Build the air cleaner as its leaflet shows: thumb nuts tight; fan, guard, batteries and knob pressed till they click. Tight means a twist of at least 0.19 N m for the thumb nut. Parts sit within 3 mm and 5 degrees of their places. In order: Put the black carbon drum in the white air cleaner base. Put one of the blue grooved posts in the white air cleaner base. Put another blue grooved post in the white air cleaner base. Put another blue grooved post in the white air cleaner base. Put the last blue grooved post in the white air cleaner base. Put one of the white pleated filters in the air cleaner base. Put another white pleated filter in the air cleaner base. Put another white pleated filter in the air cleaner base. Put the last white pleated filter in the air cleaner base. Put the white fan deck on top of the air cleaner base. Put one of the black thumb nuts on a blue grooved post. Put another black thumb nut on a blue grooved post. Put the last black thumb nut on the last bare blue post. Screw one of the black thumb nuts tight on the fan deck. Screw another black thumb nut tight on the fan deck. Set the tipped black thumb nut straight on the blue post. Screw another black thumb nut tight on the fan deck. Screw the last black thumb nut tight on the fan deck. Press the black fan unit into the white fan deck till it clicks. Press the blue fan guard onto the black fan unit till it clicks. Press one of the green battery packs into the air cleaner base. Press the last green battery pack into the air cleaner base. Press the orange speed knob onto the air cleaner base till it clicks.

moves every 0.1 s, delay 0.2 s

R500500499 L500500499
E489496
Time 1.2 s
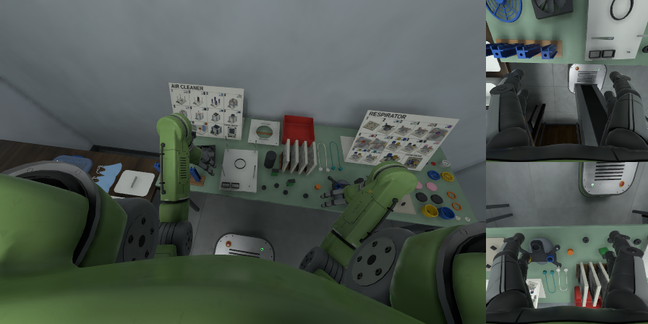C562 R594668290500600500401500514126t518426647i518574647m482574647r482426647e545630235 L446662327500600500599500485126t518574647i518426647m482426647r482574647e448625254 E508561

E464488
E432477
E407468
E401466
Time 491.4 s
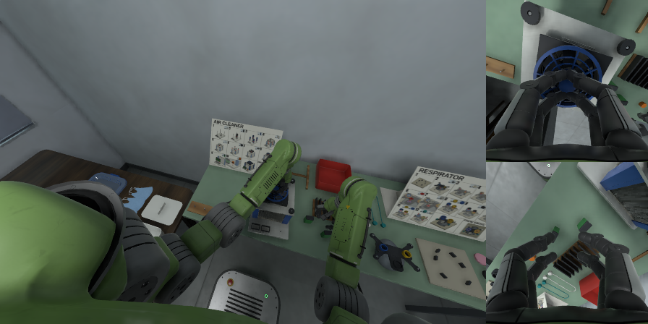C552 R585682310500600500452500588035t518474647i518525646m482525646r482475646e553637242 L533674343501600501600499505000t519504646i518494646m482495645r482505645e481627287 E517552

L498504500
L498504499
L498506499
hold
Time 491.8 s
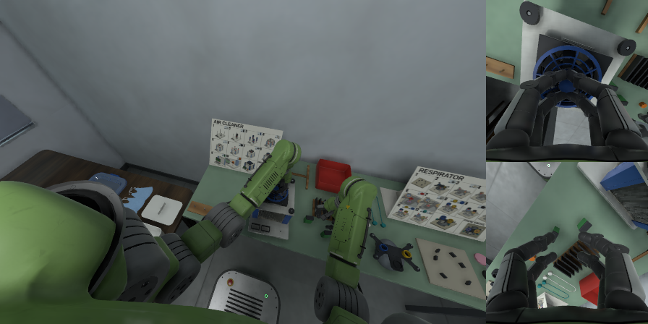C552 R585682311500600501452500588035t518474647i518525646m482525646r482475646e553637242 L533674344501600501600499505000t519504646i518494645m482495645r482505645e481627287 E517552

hold
L497503500
L497501500
L497500500
L497498500
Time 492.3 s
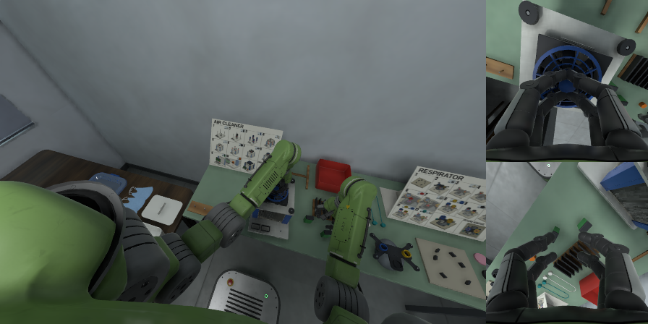C552 R585682311500600501452500588035t518474647i518525646m482525646r482475646e553637242 L534674344501600501600499505000t519504646i518494645m482495645r482505645e481627288 E517552

hold
hold
hold
L498498500
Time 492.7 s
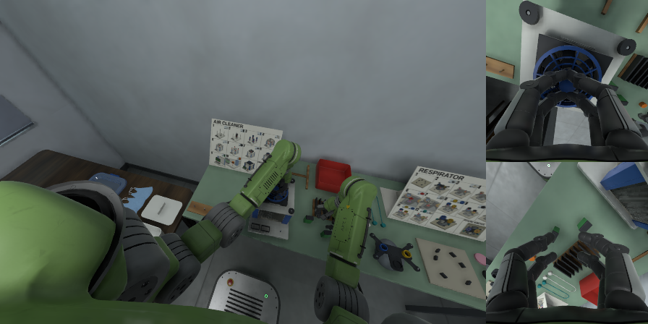C552 R584682310500600500452500588035t518474647i518525646m482525646r482475646e553637242 L533674343501600501600499505000t519504646i518494645m482495645r482505645e481627287 E517552

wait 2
Lt499484490i500525485m500524486r500476485
Lt499501497i500506495m500504495r500495495
Lt499521501i500482501m500481501r500519501
L498498500500500500500t499524502i500473502m500472502r500527502
Lt499528502i500471502m500474503r500530502
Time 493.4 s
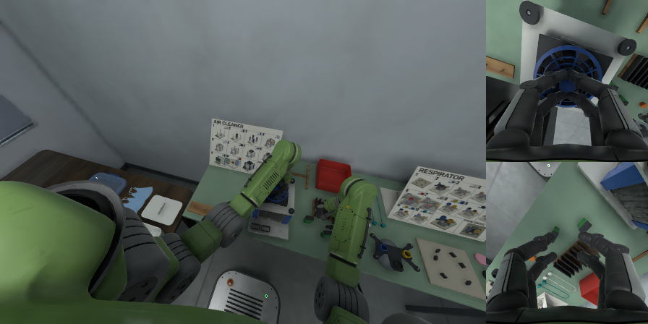C552 R585682310500600500452500588035t518474647i518525646m482525646r482475646e553637242 L533674343500600501600500505012t519516646i518487645m482486645r482513645e481627287 E517552

Lt500513500i500484500m500486501r500518500
Lt500504500i500495500r500506500
Lt500499500m500499500r500499500
hold
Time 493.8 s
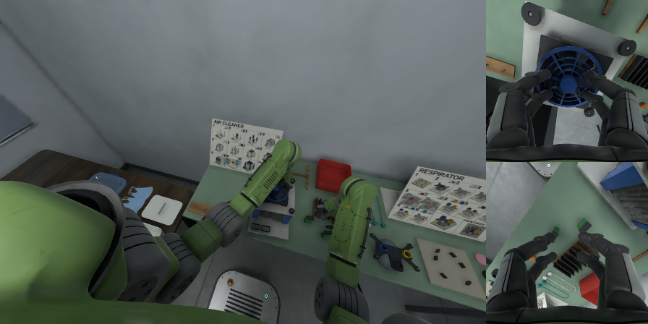C552 R585682310500600500452500588035t518474647i518525646m482525646r482475646e553637242 L533674344500600501600500505051t518534647i518466646m482467647r482535646e482626287 E517552

hold
R496509503500488500500t500497500i500503500m500503500r500497500 L490490499
R492519507500475500500t500493500i500508500m500508500r500492500 L479482500
R490524508500468500500t500493500r500493500 L464486501
R490524508500468500500 L450496502
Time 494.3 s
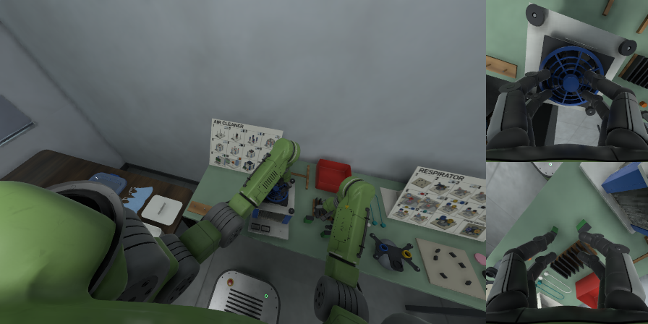C552 R583688312500600500434500575045t518470647i518530647m482530647r482470647e553638242 L528670344501600501600499505050t518534647i518467647m482467647r482533646e479626286 E517552

R490525508500467500500 L442501502499499501500
R490523509501468500500 L441502502
R491521507501472500500 L441502503
R493517506501478500500 L441503503
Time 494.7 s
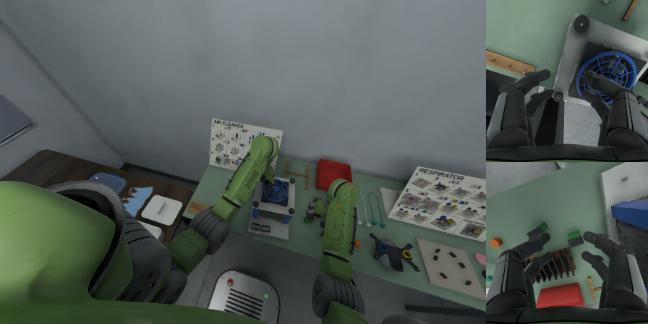C552 R580697316500600499409500542050t518467647i518533647m482533646r482467647e553640244 L508670345501600501600499506050t518533647i518467647m482467647r482533646e468628281 E517552

R496510503501486500500 L442502503500499501500
R498504501501493500500 L442502502
R499501500501497500500 L441502502499499501500
L441502502
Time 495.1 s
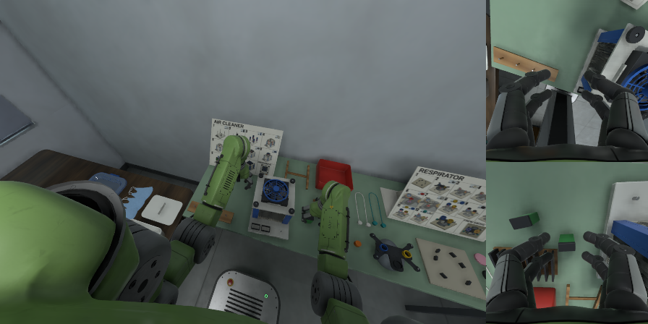C552 R578702318499600500402499520050t518467647i518533647m482533646r482467647e553640245 L485671347501600501600499506050t518533647i518467647m482467647r482533646e459629276 E517552

L442502503
L443503503500499501500
L446502502
L453501501
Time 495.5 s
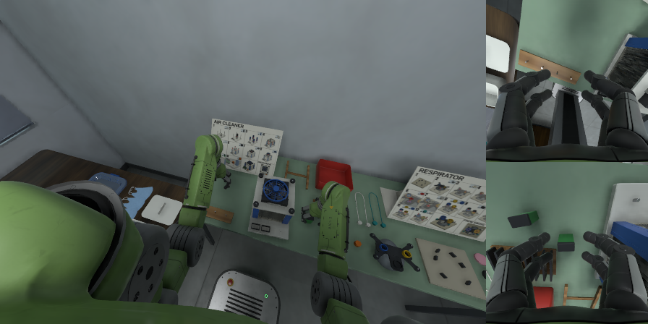C552 R578702318499600500402499519050t518467647i518533647m482533646r482467647e553641245 L461672348501600500600499507050t518533647i518467647m482467647r482533646e453628274 E517552

L471500500
L489500500
hold
hold
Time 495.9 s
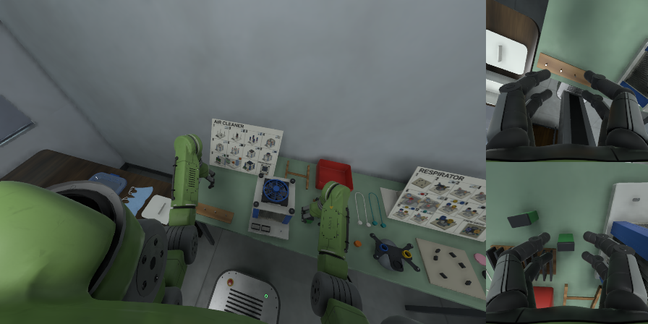C552 R578702318500600500402499519050t518467647i518533647m482533646r482467647e553641245 L448672349501600500600499508050t518533647i518467647m482467647r482533646e451627274 E517552

hold
hold
hold
L501499498
hold
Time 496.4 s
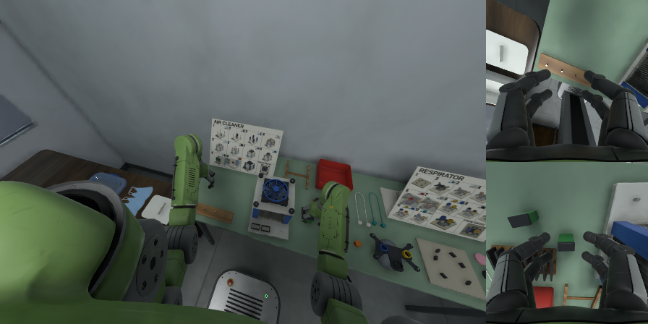C552 R578702318500600500402499519050t518467647i518533647m482533646r482467647e553641245 L448672349500600500600500508050t518533647i518467647m482467647r482533646e451627274 E517552

hold
L500500499
hold
R500505499
R501515499
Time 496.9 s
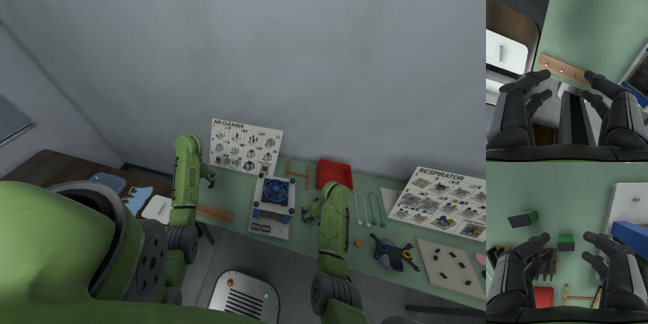C552 R578702318499600500402499519050t518467647i518533647m482533646r482467647e553641245 L449672349500600500600500508050t518533647i518467647m482467647r482533646e451628274 E517552

R501521499
R501521499
R501514499500499499500
R500507499
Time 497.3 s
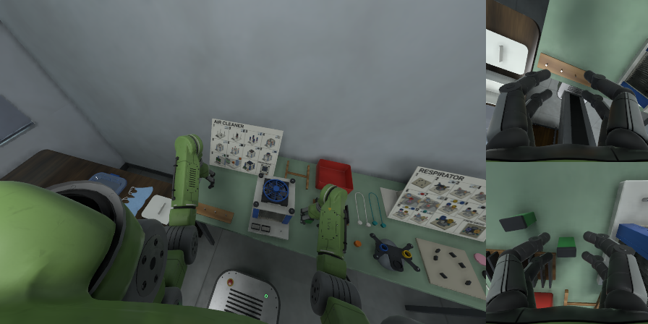C552 R578709318499600500402499519050t518467647i518533647m482533646r482467647e553642245 L449672349500600500600500508050t518533647i518467647m482467647r482533646e451628274 E517552

hold
R500499499
hold
hold
Rt500503500i500497500m500497500r500503500
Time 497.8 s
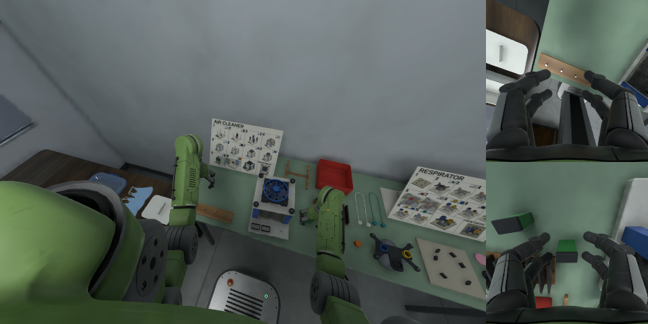C552 R579711318500600500402500519050t518467647i518533647m482533646r482467647e553642245 L449672349500600500600500508050t518533647i518467647m482467647r482533646e451628274 E517552

Rt500509500i500492500m500492500r500508500
Rt500504499i500495499m500495499r500505499
Rt500514496i500479494m500479494r500521494
Rt500504500i500497500m500497500r500503500
Rt500500501i500501501m500501501r500499501
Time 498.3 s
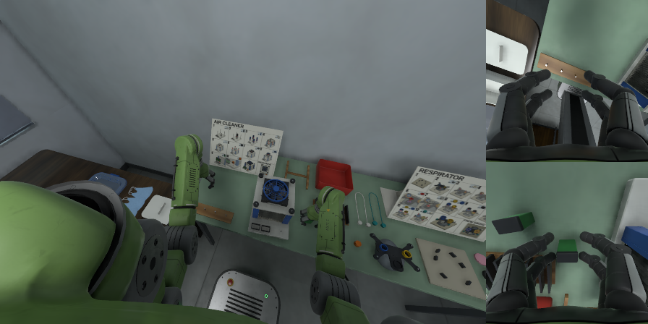C552 R579711318500600500402500519032t518476645i518523645m482524645r482476645e553642245 L449672349500600500600500508050t518533647i518467647m482467647r482533646e451628273 E517552

Rt500506498i500490497m500483495r500517495
Rt500519492i500472488m500468487r500532487
Rt500520491i500471486m500467485r500533485
Rt500491504i500513506m500499501r500501501
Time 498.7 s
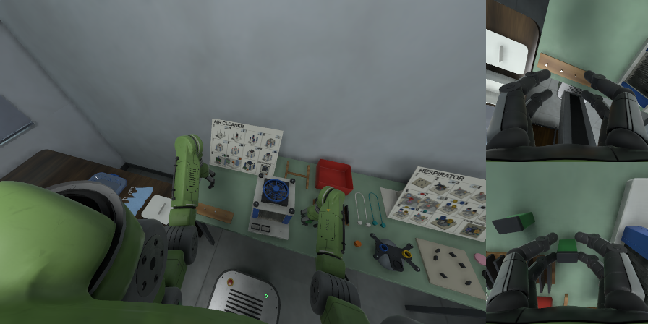C552 R579711318500600500402500519006t518487642i518509641m482523646r482477646e553642245 L449672349500600500600500508050t518533647i518467647m482467647r482533646e451628274 E517552

hold
Rt500488505m500499501
hold
R500496499i500503500m500497500r500503500
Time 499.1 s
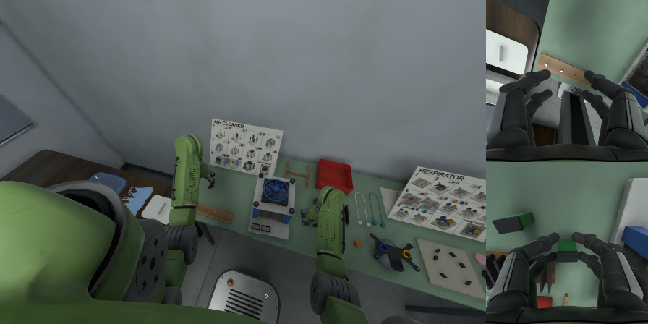C552 R579711318500600500402500519027t518478646i518521647m482525647r482475647e553642245 L449672349500600500600500508050t518533647i518467647m482467647r482533646e451628274 E517552

R500491499
R500481499m500496500r500504500
R500474499m500496499r500504499
R500480500m500495499r500505499
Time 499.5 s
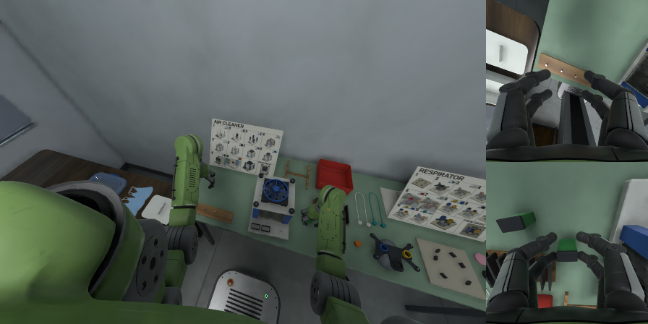C552 R578707318500600500402500519029t518478647i518522647m482525648r482475648e553642245 L449673349500600500600500508050t518533647i518467647m482467647r482533646e451627273 E517552

R500492499r500505498
Rm500495498
Rm500494498r500505498
Rr500506498
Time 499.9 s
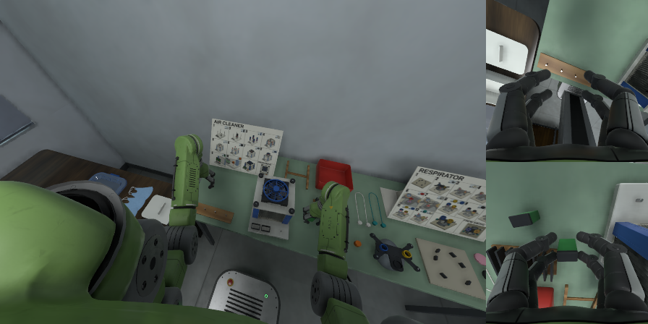C552 R579702318500600500402500519029t518478647i518522647m482524648r482476647e553641245 L449672349500600500600500508050t518533647i518467647m482467647r482533646e451628274 E517552

Rm500494498
R499499499
R497493494501500501500m500493498r500507498
R493483484502501501500
